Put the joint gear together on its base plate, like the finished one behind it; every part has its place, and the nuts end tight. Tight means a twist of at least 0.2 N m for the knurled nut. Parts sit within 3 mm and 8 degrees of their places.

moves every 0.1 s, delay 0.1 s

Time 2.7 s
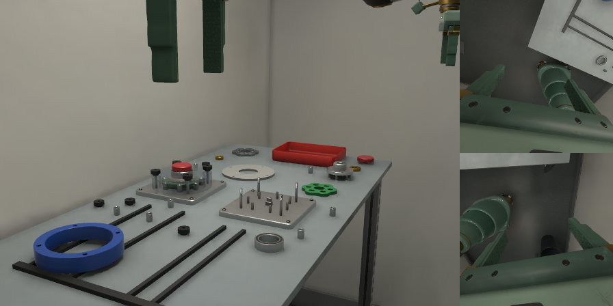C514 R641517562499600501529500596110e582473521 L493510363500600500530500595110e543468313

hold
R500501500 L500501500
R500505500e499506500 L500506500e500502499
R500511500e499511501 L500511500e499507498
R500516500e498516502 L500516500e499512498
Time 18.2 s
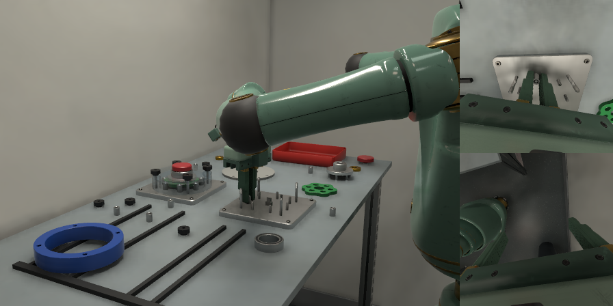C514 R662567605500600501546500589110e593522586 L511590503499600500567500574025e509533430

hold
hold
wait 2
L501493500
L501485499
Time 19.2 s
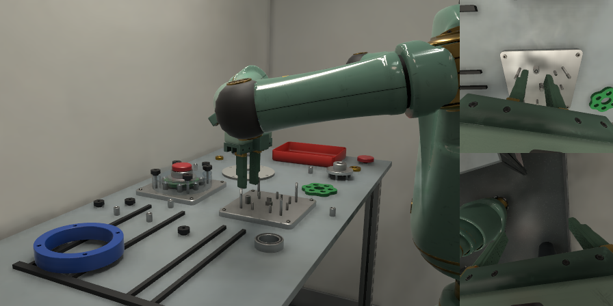C514 R662567605500600501546500589110e593522586 L513578502500600501565500576030e506525430

L531488492499486500500e498488499
L537495491500484500500
L540500490500483499500
L540501489500482499500
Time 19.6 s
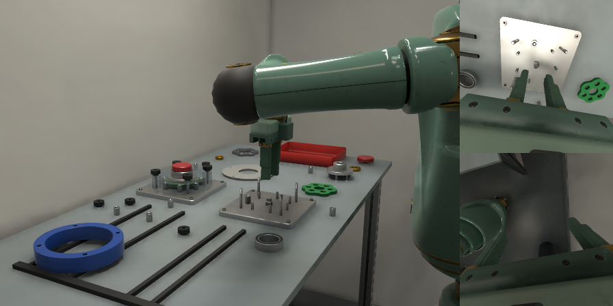C514 R662567605500600501546500589110e593522586 L527575498499600500546500589030e506520429

L540501489500482499500
L540500490500483499500e501493509
L540499490500483500500
L539500490499483500500
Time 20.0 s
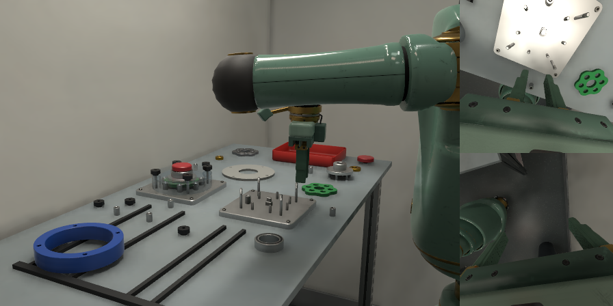C514 R662567605500600501546500589110e593522586 L544575494499600500522500598030e506516433

L535505492500485499500
L528512493500487499500e504506512
L516519495
L507524497
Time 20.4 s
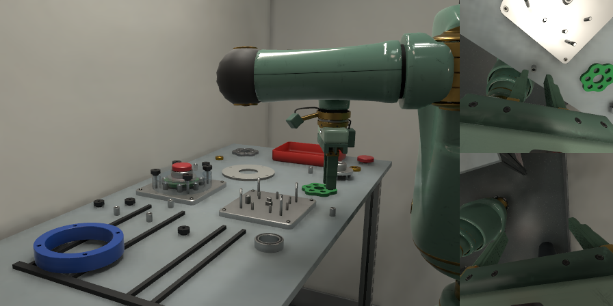C514 R662567605500600501546500589110e593522586 L556580492499600500504500600030e508517438

L502521499
L501515499500500500500
L501507499
L500502500
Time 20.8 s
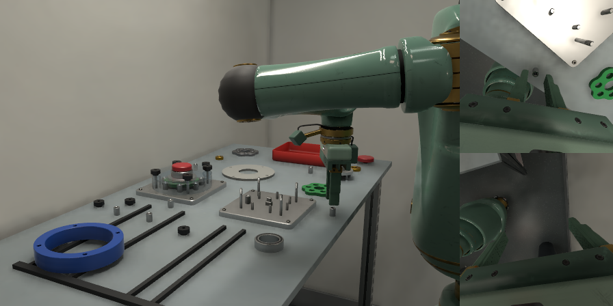C514 R662567605500600501546500589110e593522586 L556587491499600500504500600030e508523438

hold
hold
L500503499
L500507499
L500510498
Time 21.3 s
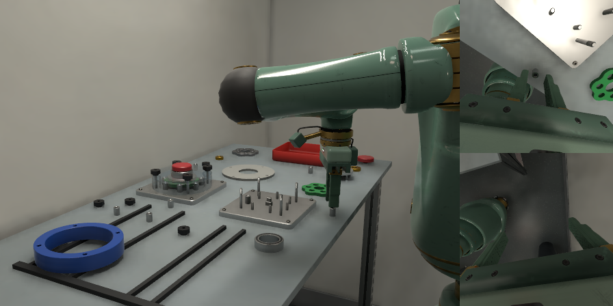C514 R662567605500600501546500589110e593522586 L556589491499600500504500600030e508524438

L500511499
L500510499
L500507500
hold
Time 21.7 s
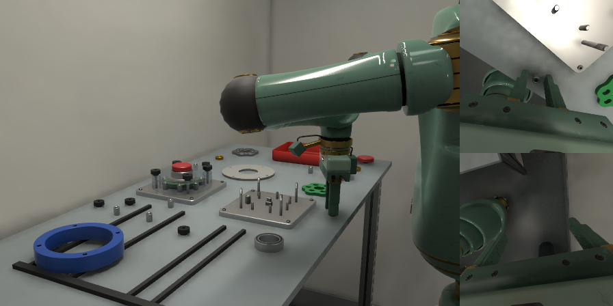C514 R662567605500600501546500589110e593522586 L556593491500600500504500600030e509527437

hold
L500500499500500500470
hold
hold
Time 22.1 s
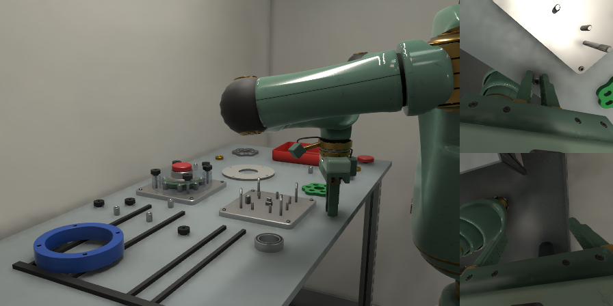C514 R662567605500600501546500589110e593522586 L556593491500600500504500600012e509527437

L500499500
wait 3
L500494500e500499499
L501487500
L501479499
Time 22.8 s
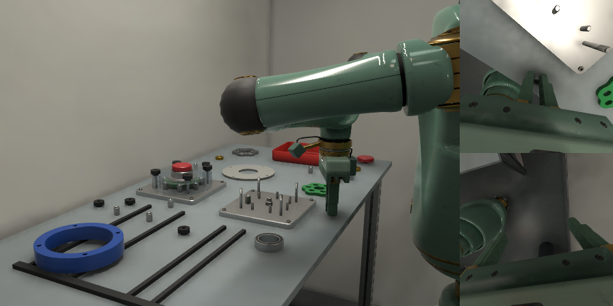C514 R662567605500600501546500589110e593522586 L556591491500600500504500600012e508526437

L501472500
L499465501
L496461503500499500500e497470500
L484472508500497500500
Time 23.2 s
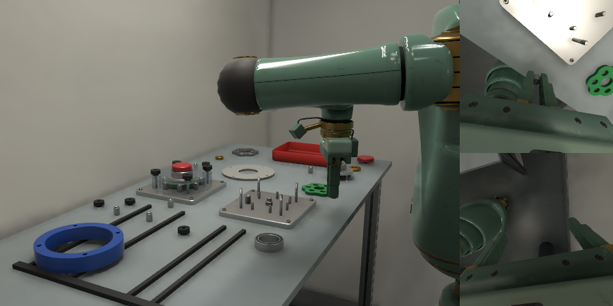C514 R662567605500600501546500589110e593522586 L556579491499600500504500600012e507514437

L471487514500495500500
L463496518500494500500
L462500519500494500500e499506495
L467507517500495500500
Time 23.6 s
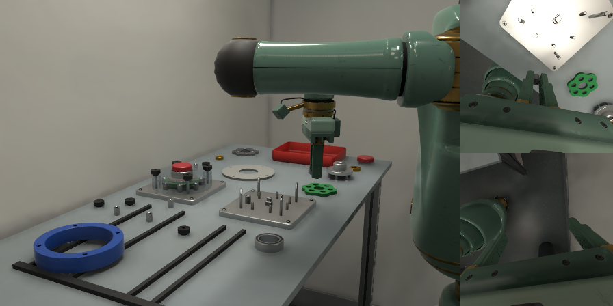C514 R662567605500600501546500589110e593522586 L543573497500600500496500600012e506513435

L473515513500496501500
L485521507
L496523502501499501500
L501519500
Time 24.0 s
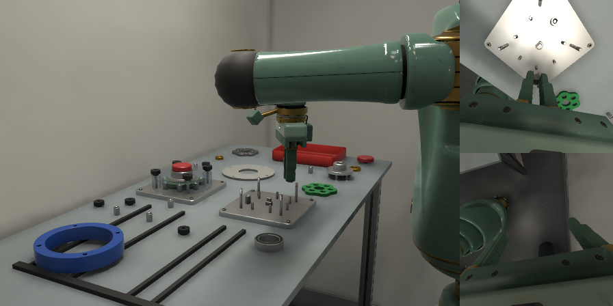C514 R662567605500600501546500589110e593522586 L534580502500600499492501600012e507519435

L501513499
L501507499
hold
hold
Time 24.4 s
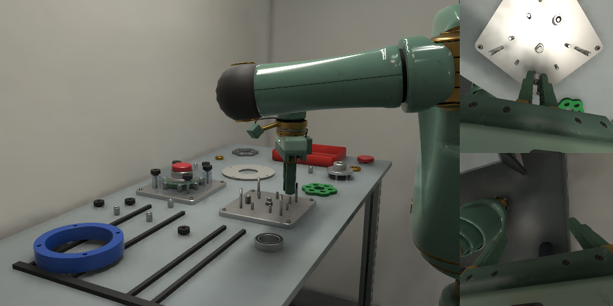C514 R662567605500600501546500589110e593522586 L534585502499600500491500600012e507522435

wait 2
L500501500
L500502500
L500504499
L500505499
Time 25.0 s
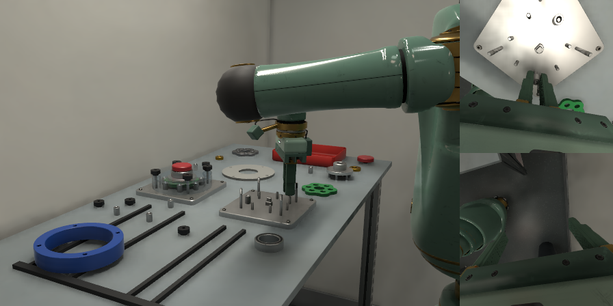C514 R662567605500600501546500589110e593522586 L534586502499600500491500600012e507522435

L500506499
L500506500
L499506500
L499505500
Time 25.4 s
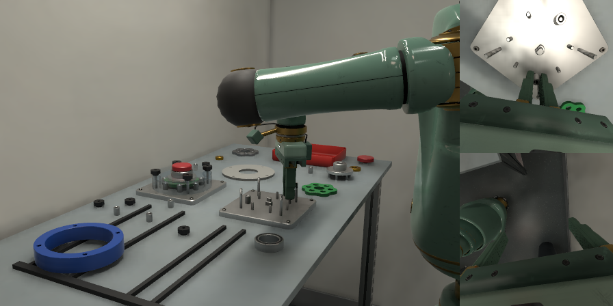C514 R662567605500600501546500589110e593522586 L534588502499600500491500600012e508524435

L500504500
L500503500
L499502500
L499501500
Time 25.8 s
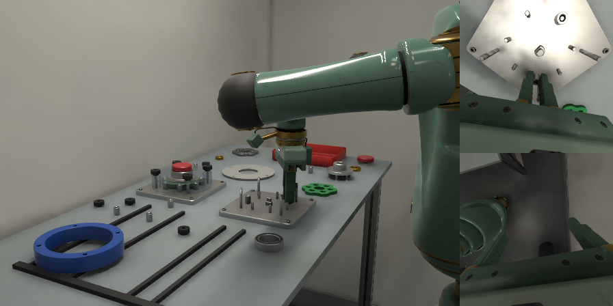C514 R662567605500600501546500589110e593522586 L534590502499600500492500600012e508525435

hold
hold
L499500500500500500516
hold
hold
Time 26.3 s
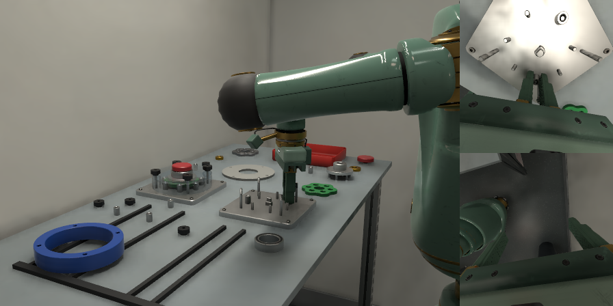C514 R662567605500600501546500589110e593522586 L534590502500600500492500600028e508525435

hold
hold
hold
L501493500
L501485500
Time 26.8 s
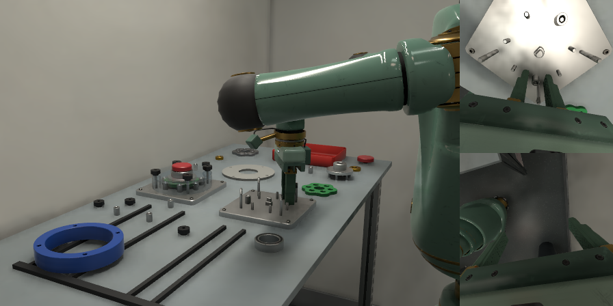C514 R662567605500600501546500589110e593522586 L534589502500600500492500600028e508525435

L500477499e498488499
L498472498
L491469495500502500500
L482470491500505500500
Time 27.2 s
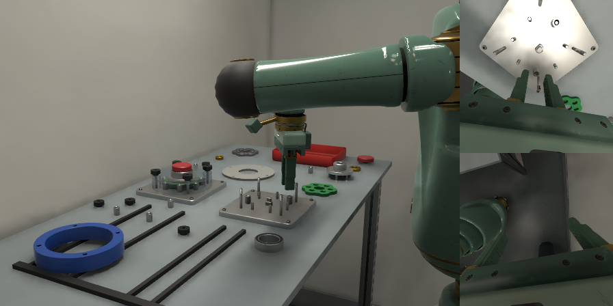C514 R662567605500600501546500589110e593522586 L532578501499600500493500600028e506518433

L472481486500509500500
L464494482499511500500
L460500479499512500500
L458499478500512500500e497509471
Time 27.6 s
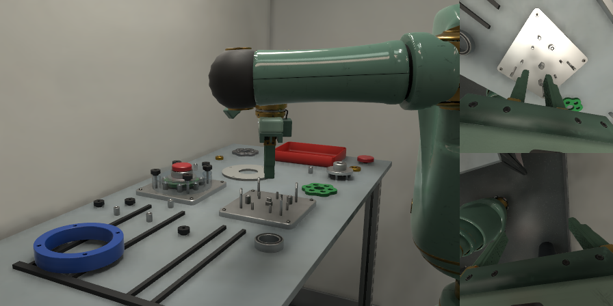C514 R662567605500600501546500589110e593522586 L518573494500600500508500600028e504516423

L459498477500512500500
L460499476500512500500
L461499477500512501500
L461500478500512501500
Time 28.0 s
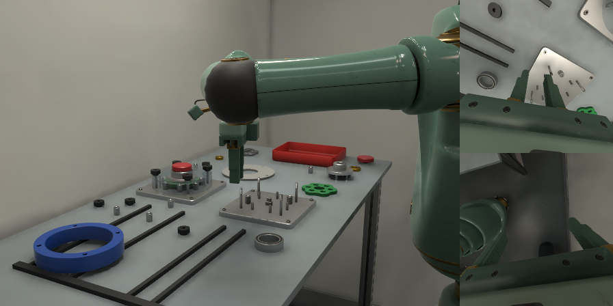C514 R662567605500600501546500589110e593522586 L500573484500600501526500597028e504519411

L463500480500511500500
L466500482499510500500
L472499485499508501500
L477499487500507501500
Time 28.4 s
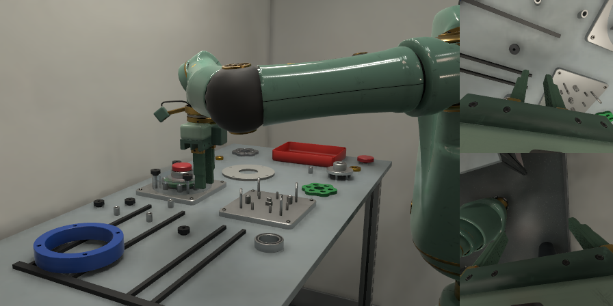C514 R662567605500600501546500589110e593522586 L486573476500600500540500592028e505521406

L482500490500506501500
L487501493500504500500
L494500497
hold
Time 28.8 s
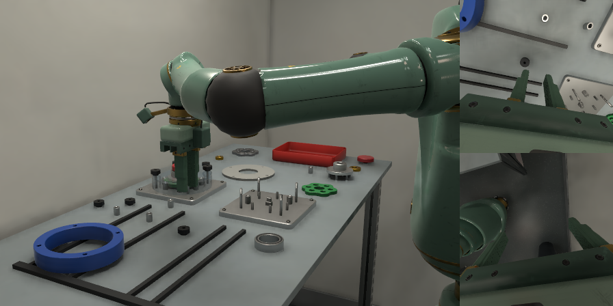C514 R662567605500600501546500589110e593522586 L480573473500600500546500589028e505521405

L500499500500500501500
hold
hold
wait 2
R499499500500498500500
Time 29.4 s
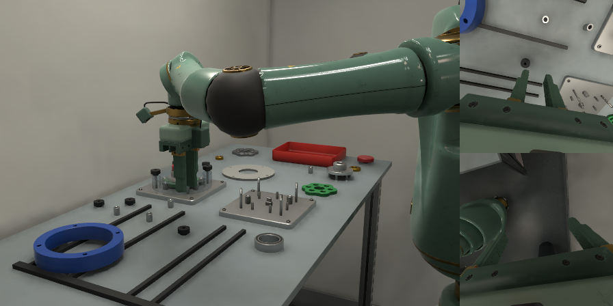C514 R662567605500600501546500589110e593522586 L480573473500600500546500589028e505521405

R497498501501496500500
R496497501501494500500e497500497
R494497501501493501500
R493496501501491501500e495501496
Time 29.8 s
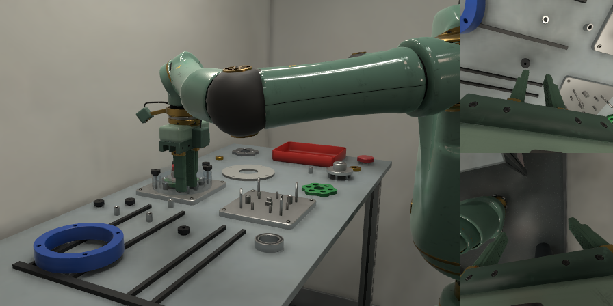C514 R660566606499600502538499592110e591521585 L480573473500600500546500589028e505521405

R491495502501489500500
R490494503502487500500e493502495
R488494503502484501500e492501494
R486493503503483501500e492501493
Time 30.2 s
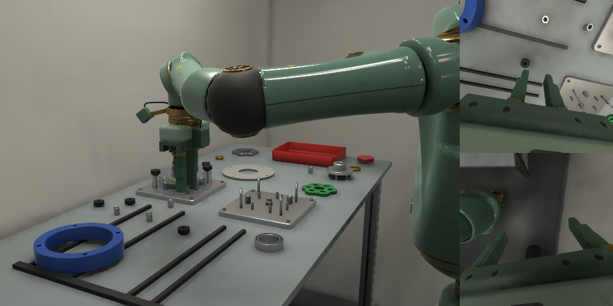C514 R656564607498600504520497598110e589522583 L480573473500600500546500589028e505521405

R484492503503481501500e490499492
R483492503503479500500e489500491
R481491503504477500500e489499490
R480490503504476500500e489499489
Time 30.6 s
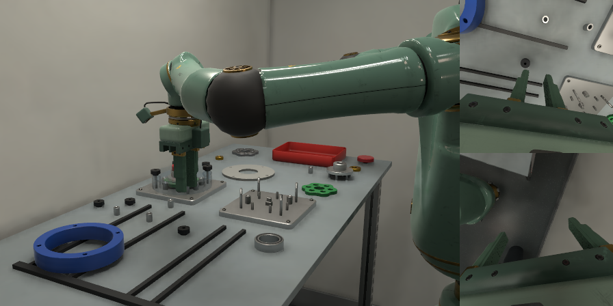C514 R648561608496600508488492599110e584522579 L480573473500600500546500589028e505521405

R479490503505475501500e489499489
R477489503506473500500e488499488
R475488502506471500500e487499486
R473488501506470499500e487499485
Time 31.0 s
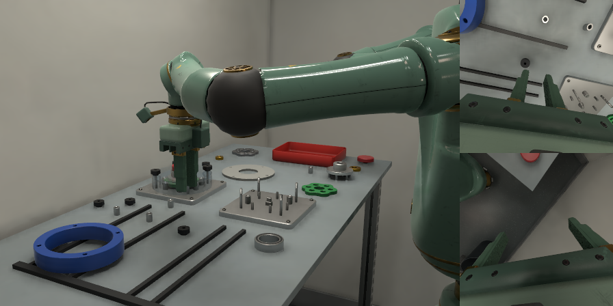C514 R638556609492599514451484585110e578522573 L480573473500600500546500589028e505521405

R472487501508468499500e486499483
R471486500509466499500e486498482
R469484500510465498500e487497481
R469485499511465498500e487498480
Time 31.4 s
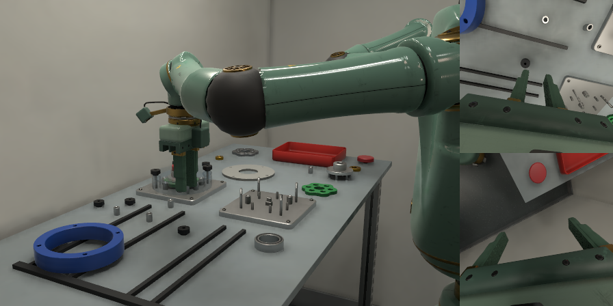C514 R625550609486597521416477549110e572521565 L480573473500600500546500589028e505521405

R467484497512463497500e487498479
R465482497513462496500e487499478
R461479499516459495500e487501476
R449473507523453492500e488507472
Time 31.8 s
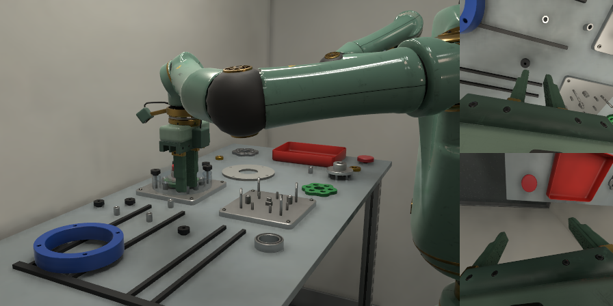C514 R609542608477593530403479491110e567521555 L480573473500600500546500589028e505521405

R423465517533444489500e491523466
R396466517535441489500
R377480499529442492500
R367501470522442494500e510552469
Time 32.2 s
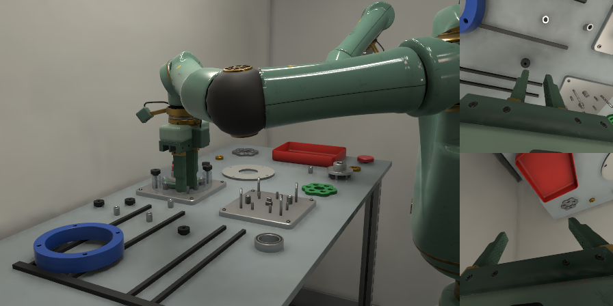C514 R568530612458580544444515419110e565534541 L480573473500600500546500589028e505521405

R383526446511450491500e517553473
R435548457501478479500e521547487
R504548498501517471500
R551529530508543470500e521526520
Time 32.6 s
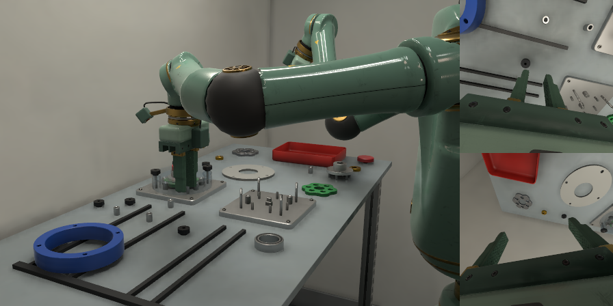C514 R540545598471588537478532408110e572553535 L480573473500600500546500589028e505521405

R571506537516552473500
R574488530524553476500e519516524
R570475519531551477500
R564464508537548478500e522514524
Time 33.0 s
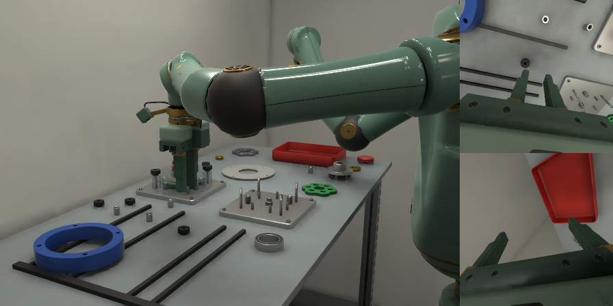C514 R569543611540569560442570458110e580561545 L480573473500600500546500589028e505521405

R556455497543544479500
R545450484548540479500
R530450473552534478500e525510522
R516452462556529477500
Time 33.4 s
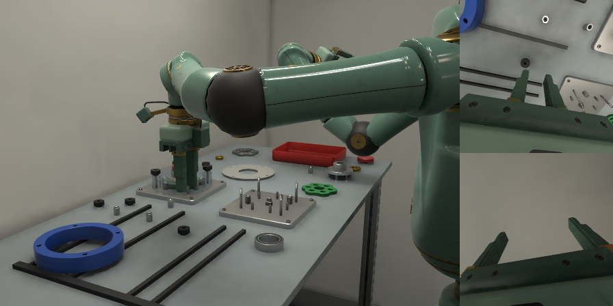C514 R588524606586509549466583544110e590566554 L480573473500600500546500589028e505521405

R504458454559523476500e527508521
R493467446560517474500
R482481442559512472500e528506519
R475496440559507470500
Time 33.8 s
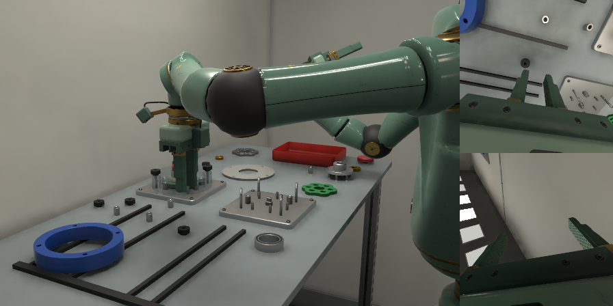C514 R585510585587451507504522597110e601569562 L480573473500600500546500589028e505521405

R470510439558504468500
R469523439556502468500e525500518
R470531437553503471500e521493522
R474537433552509481500e514484526
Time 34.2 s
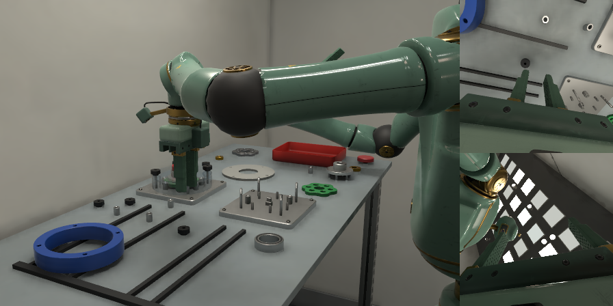C514 R573519558559433454498442581110e611569569 L480573473500600500546500589028e505521405

R480539431550516501500e504473531
R487541439545518522500e498463535
R492543457539514537500e497457534
R494547477535508543500e499456530
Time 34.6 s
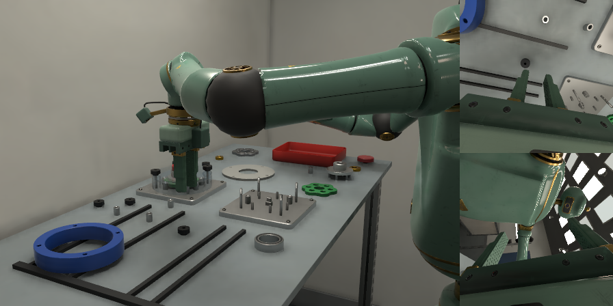C514 R567536533551490415531409529110e610555582 L480573473500600500546500589028e505521405

R494548495532501543500e502458526
R493547510530496542500e505460523
R492543522528491540500e508461520
R493536530525487536500
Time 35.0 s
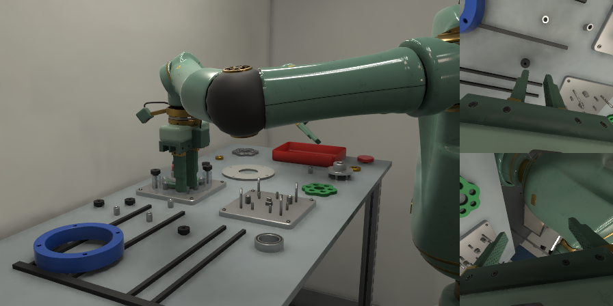C514 R564555535541554427579439499110e612538592 L480573473500600500546500589028e505521405

R493530536524484533500e511468514
R493524538522483528500
R493518539521482524500e512472510
R494512538519482521500
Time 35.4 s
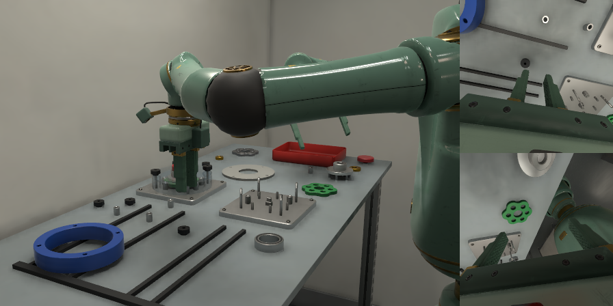C514 R561567551524588458597478509110e617526597 L480573473500600500546500589028e505521405

R496508536517482517500e512479507
R496505532516483514500
R496502530515485512500e511484504
R497500525512487510500
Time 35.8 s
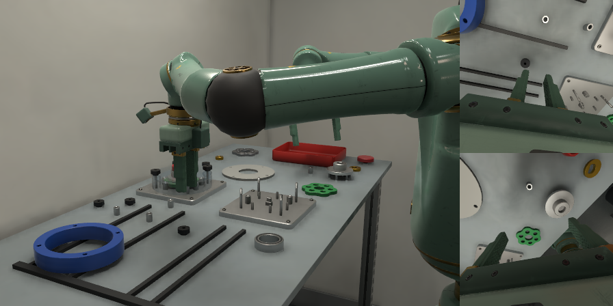C514 R559570565509598485595496531110e622519599 L480573473500600500546500589028e505521405

R499499520510488507500
R499499517509490505500e507491502
R499499514507492504500
R500499509505495503500
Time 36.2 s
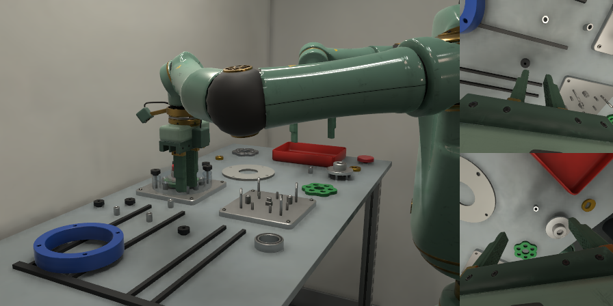C514 R558569573502600498590499545110e625515600 L480573473500600500546500589028e505521405

R500499505503497502500
R500499502
hold
hold
hold
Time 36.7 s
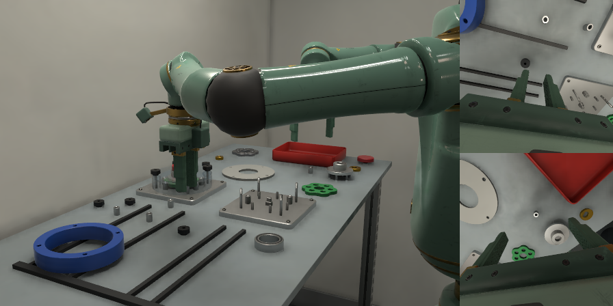C514 R558569574500600501588500547110e625515600 L480573473500600500546500589028e505521405

hold
hold
R501499499
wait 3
R500506500500500500460
R500513499500500500460
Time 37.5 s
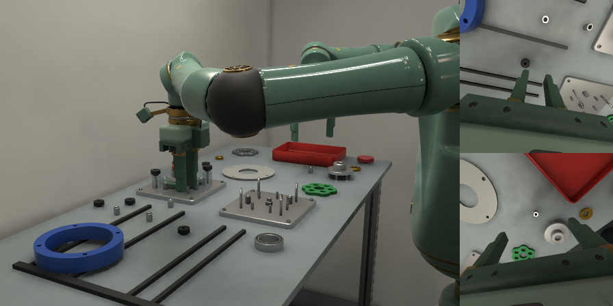C514 R558569574500600501588500547110e625515600 L480573473500600500546500589028e505521405

R501521498500500500460
R501526499500500500460
R501527499500500500467
R500524500
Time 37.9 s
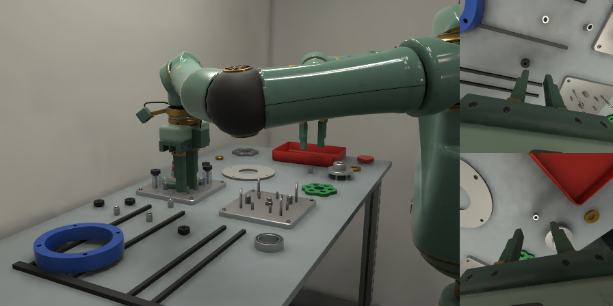C514 R558579574501600501588499547030e625519600 L480573473500600500546500589028e505521405

R500519500
R500514500
R501507500
hold
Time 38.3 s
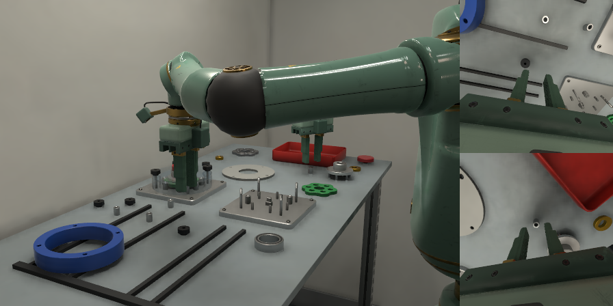C514 R558587574501600500588499547030e625522599 L480573473500600500546500589028e505521405

hold
hold
R500503499
R500507499
R500509499
